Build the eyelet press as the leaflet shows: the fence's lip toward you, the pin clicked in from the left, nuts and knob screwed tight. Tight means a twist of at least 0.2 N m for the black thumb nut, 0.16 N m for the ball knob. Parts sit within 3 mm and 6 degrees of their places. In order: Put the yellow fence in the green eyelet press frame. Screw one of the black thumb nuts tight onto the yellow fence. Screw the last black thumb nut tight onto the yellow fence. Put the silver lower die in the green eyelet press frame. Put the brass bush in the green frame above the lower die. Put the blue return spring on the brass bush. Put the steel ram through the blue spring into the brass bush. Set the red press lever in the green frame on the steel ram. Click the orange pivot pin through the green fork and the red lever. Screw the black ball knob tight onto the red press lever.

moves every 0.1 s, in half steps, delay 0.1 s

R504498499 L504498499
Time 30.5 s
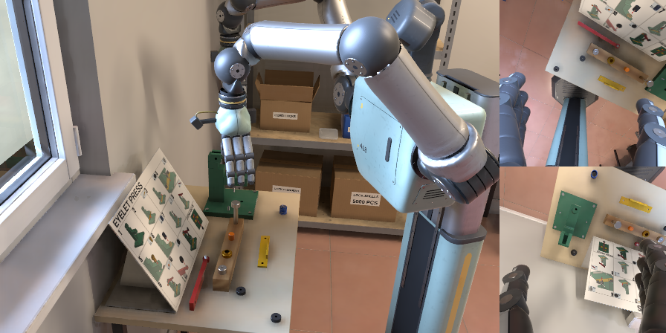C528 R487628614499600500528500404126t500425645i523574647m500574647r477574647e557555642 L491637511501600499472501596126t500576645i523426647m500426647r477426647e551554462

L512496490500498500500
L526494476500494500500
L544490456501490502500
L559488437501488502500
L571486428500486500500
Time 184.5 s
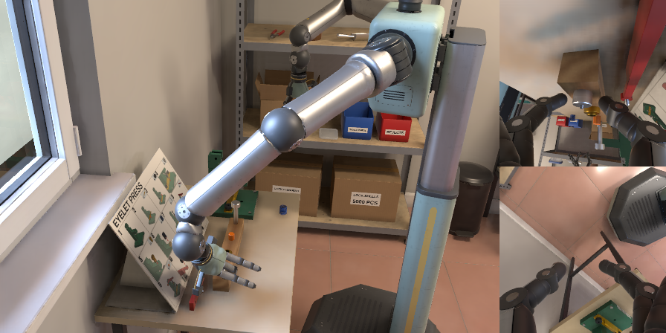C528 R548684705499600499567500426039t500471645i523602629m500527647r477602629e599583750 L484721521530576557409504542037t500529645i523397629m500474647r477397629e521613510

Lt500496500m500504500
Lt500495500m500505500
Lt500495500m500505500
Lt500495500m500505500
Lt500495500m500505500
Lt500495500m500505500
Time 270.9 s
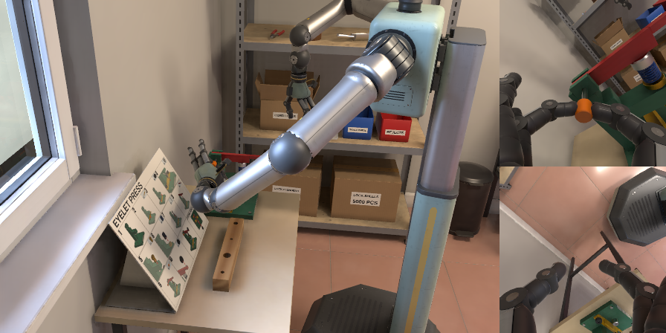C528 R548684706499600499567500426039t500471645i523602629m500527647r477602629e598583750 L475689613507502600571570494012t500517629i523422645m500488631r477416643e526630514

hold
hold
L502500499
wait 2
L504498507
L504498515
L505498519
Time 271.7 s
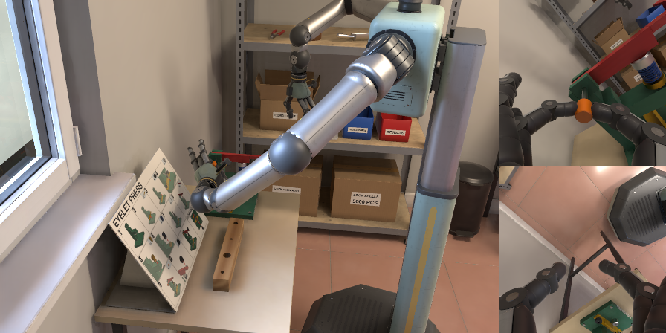C528 R548684705499600499567500426039t500471645i523602629m500527647r477602629e598583750 L475689614507502600571570494012t500517629i523422645m500488631r477416643e526630515

L505498519
L505498517
L505498519
L505498519
L506498521
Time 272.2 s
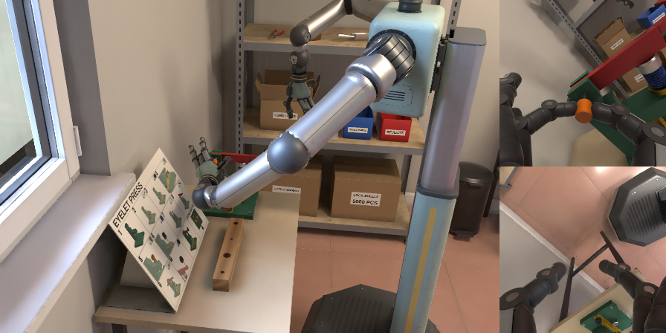C528 R548684705499600499567500426039t500471645i523602629m500527647r477602629e598583750 L475689618507502600571570494012t500517629i523422645m500487630r477416643e525631516

L507498525t500486492m500525481
L506498529
L506498529
L506498527
hold
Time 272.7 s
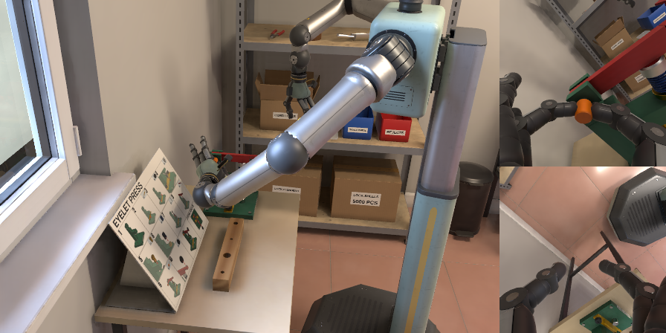C528 R548684705499600499567500426039t500471645i523602629m500527647r477602629e598583750 L475689621507502600571570494012t500517628i523422645m500487630r477416643e524631518

hold
hold
hold
L504498507
L503498503
L502498499
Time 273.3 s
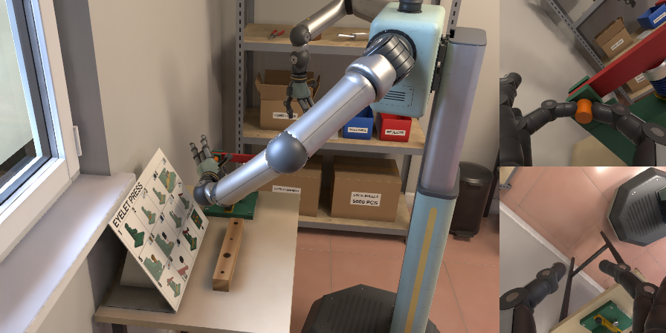C528 R548684705499600499567500425039t500471645i523602629m500527647r477602629e598583750 L476689622507502600571570494012t500517628i523422645m500487630r477416643e524631518

L503498495
hold
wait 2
Lt500492497m500514492r500498499
Lt500500499m500501500r500499500
Lt500501500m500499500
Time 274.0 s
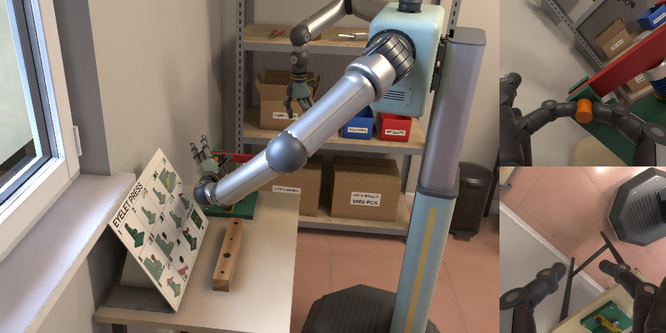C528 R548684706499600499567500426039t500471645i523602629m500527647r477602629e599583750 L476689622507502600571570494012t500517629i523422645m500487631r477415643e524631517

hold
Lt500501499m500500499
Li500498499m500499499
Lt500505500i500494497m500494499r500496498
Lt500509500i500486493m500490499r500489493
Lt500507501i500486492r500487491
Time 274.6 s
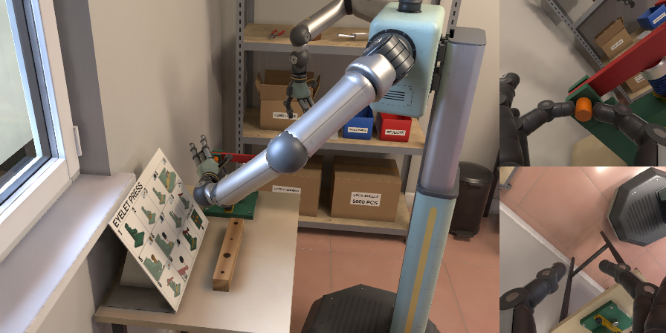C528 R548684706499600499567500426039t500471645i523602629m500527647r477602629e598583750 L476689621507502600571570494023t500522629i523416642m500481630r477412640e524631517

L502498499t500504500i500487491m500495500r500492494
Lt500501500i500491493
Li500490492r500494495
Lr500494494
Li500495496r500494495
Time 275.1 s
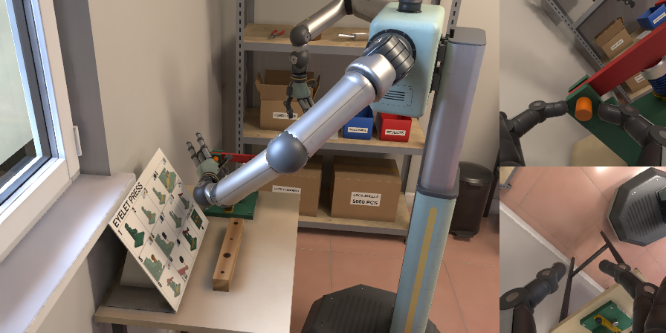C528 R548684706499600499567500426039t500471645i523602629m500527647r477602629e598583750 L476689621507502600571570494032t500526628i523400631m500476630r477401632e524631517

hold
hold
R491480496500498500500 L501498481
R475460493500496500500 L502492462
R459438487500494500500e467458480 L518468460
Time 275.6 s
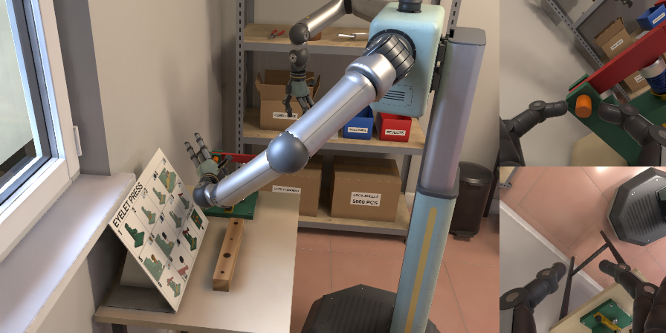C528 R545680705499600499568500427039t500471645i523602629m500527647r477602629e597581749 L475688617507502600571570494032t500526629i523397629m500476630r477397629e525630515

R449420481500494500500e460426470 L539442468
R445410480500494500500e457416460 L550424479
R443410481500492500500e461428459 L557416488
R443412483500492500500e464430454 L560416493
R444412485500492500500e468434453 L555420497
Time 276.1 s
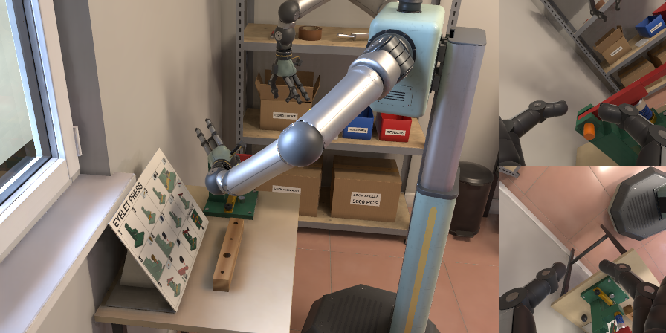C528 R530657700500600499573500432039t500471645i523602629m500527647r477602629e587561739 L488669612506502600571570494032t500526629i523397629m500476630r477397629e532614498

R441410483500492500500e471434448 L543436496500502500500
R441412483500492500500e471434442 L530458498
R441412483500492500500e471444442 L516476499
R447418482500494500500e475450441
R459436487501494502500e482454445
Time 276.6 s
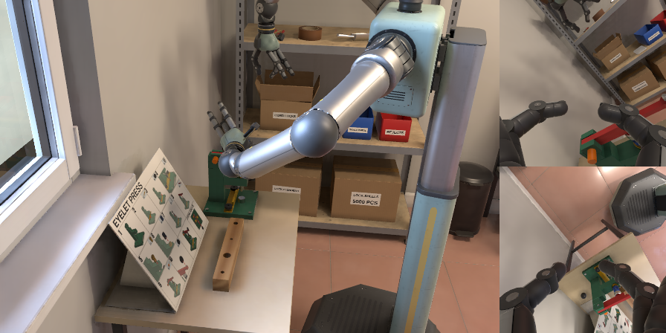C528 R513633695500600499578499437039t500471645i523602629m500527647r477602629e580544724 L495659611507502600571570494032t500526629i523397629m500476630r477397629e536608492

R473456493e487468460
R489476497
R501492502
hold
hold
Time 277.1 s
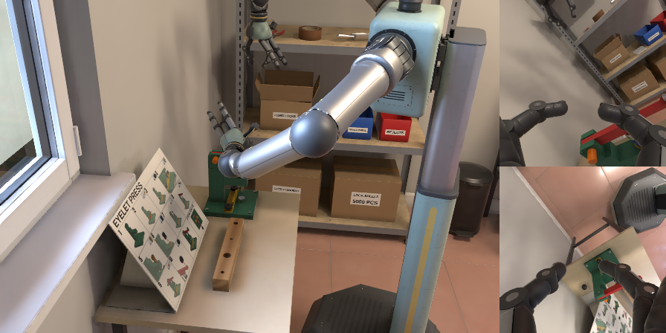C528 R509627694500600499579500439039t500471645i523602629m500527647r477602629e579539719 L495659611507502600571570493032t500526629i523397629m500476630r477397629e535608493

hold
hold
R505500503
hold
R505500505 L502498501
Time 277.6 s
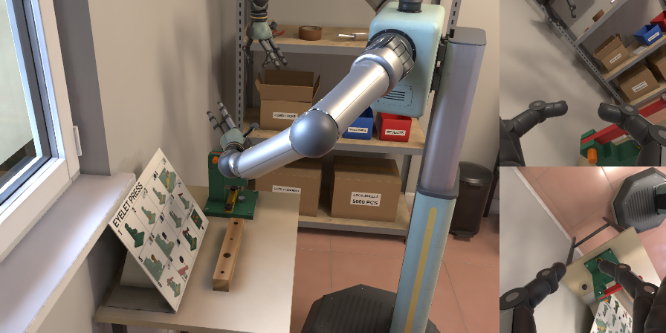C528 R509627694499600499579500439039t500471645i523602629m500527647r477602629e579539720 L495659611507502600571570494032t500526629i523397629m500476630r477397629e535608493

R505500503
hold
hold
R504502501 L502502501
R504512501e495514495 L502510501e495512504
R502526501e496530495 L504524501e495526504
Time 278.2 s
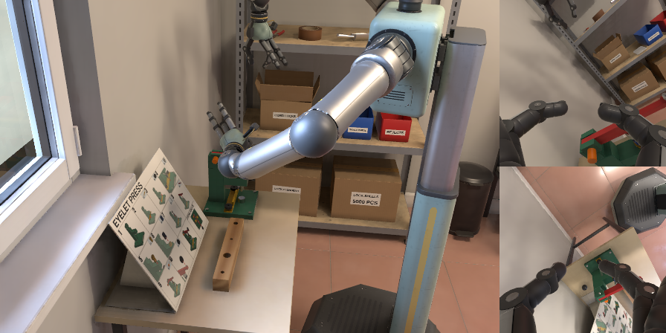C528 R510629694499600499579500439039t500471645i523602629m500527647r477602629e579540720 L495660611507502600571570494032t500526629i523397629m500476630r477397629e535609493

R502538501e495542495 L502538501e497540503
R502546501e494546500 L502548501e497548505
R504548501e494546500 L504548501e497546505
R504540501e495542497 L502538501e497542503
R504538501e495542497 L502538501e497542503
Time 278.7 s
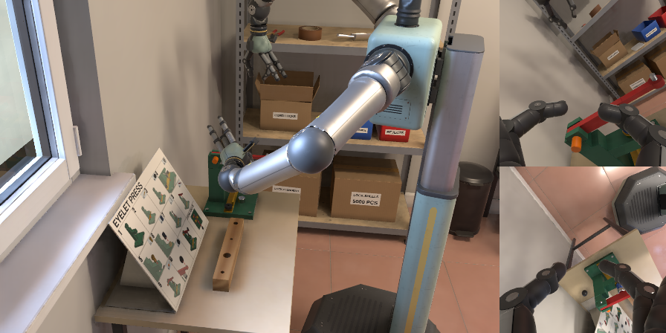C528 R510641694500600499579500439039t500471645i523602629m500527647r477602629e579552720 L495673611507502600571570494032t500526629i523397629m500476630r477397629e535620493

R502538501e495542497 L504538501e499542502
R502538501e495542497 L504536501e499542502
R502536501e495542497 L502536501e499540502
R504538501e495542497 L502538501e497542503
R504540501e497542497 L502538501e499542502
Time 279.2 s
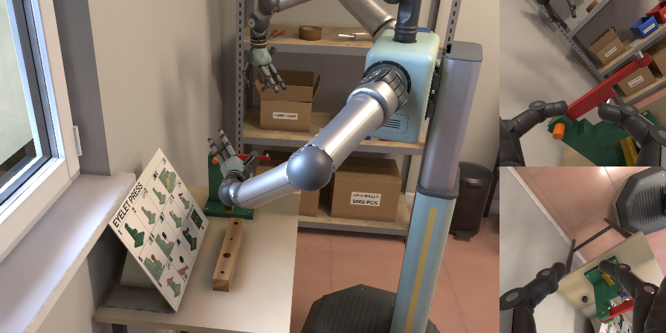C528 R510652694499600499579500439039t500471645i523602629m500527647r477602629e579563720 L495684611507502600571570494032t500526629i523397629m500476630r477397629e535631493

R502532501e498538494 L502532501e500540500
R502518501e498530494 L502518501e501530498
R504506501
L502498499
hold
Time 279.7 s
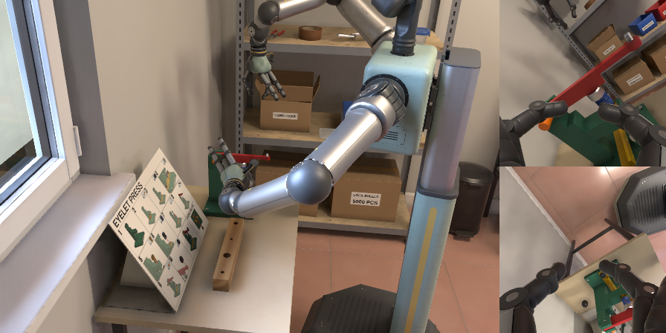C528 R510657694499600499579500439039t500471645i523602629m500527647r477602629e579569720 L495688611507502600571570494032t500526629i523397629m500476630r477397629e535637493

hold
hold
L502478501496500501500t500503500m500497500
L497458503488500501500t500506500m500494500
L467458509470502502500t500508501m500492501
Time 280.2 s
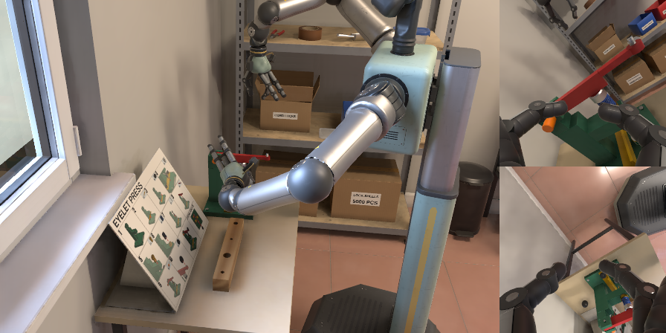C528 R510657694499600499579500439039t500471645i523602629m500527647r477602629e579569720 L494684611507506600571570491035t500527629i523397629m500474630r477397629e536634491

L438468516449502504500
L420480519438502507500t500504500m500496500
L416488518436502508500
L416490520433502507500e413458583
L421492521433502507500e405446606
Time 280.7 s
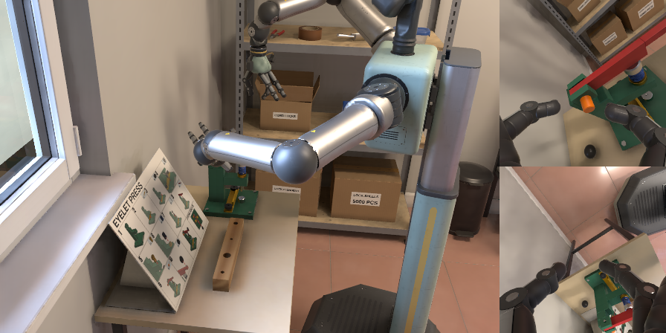C528 R510657694499600499579500439039t500471645i523602629m500527647r477602629e579569720 L473681616507557582566559453048t500533629i523397629m500468630r477397629e522624502

L419492521433502507500e404436631
L421496522433502507500e414428658
L426496523435502506500e429422676
L433500521439502505500
L451520518440502507500
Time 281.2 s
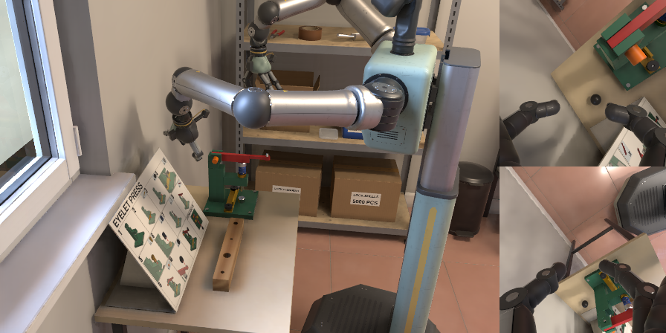C528 R510657694499600499579500439039t500471645i523602629m500527647r477602629e579569720 L450681620505593536562526426048t500534629i523397629m500468630r477397629e502606544

L473548514440502507500e492478700
L488576510450502506500
L497592505470502504500
L503608497486500502500
R501498496 L503608495
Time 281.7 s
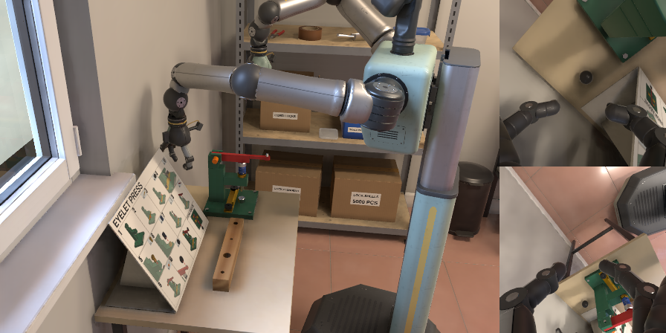C528 R510657695499600499579500439039t500471645i523602629m500527647r477602629e580569720 L446701622501600500560499420048t500534629i523397629m500468630r477397629e502610577

L500606494
L500602492
L496580487
L495552481
L498526484
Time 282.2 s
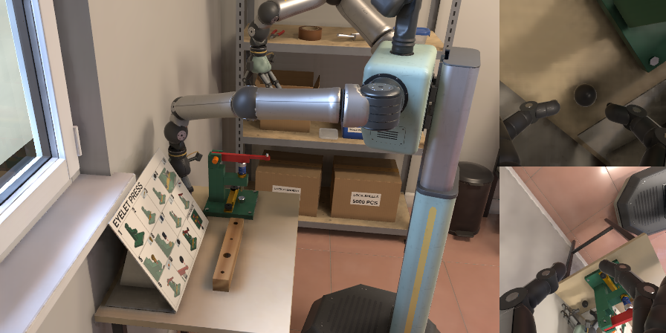C528 R510657695499600499579500439039t500471645i523602629m500527647r477602629e580569720 L444725619501600500560499420048t500534629i523397629m500468630r477397629e503626581

L500508492
hold
hold
hold
hold
L505498496
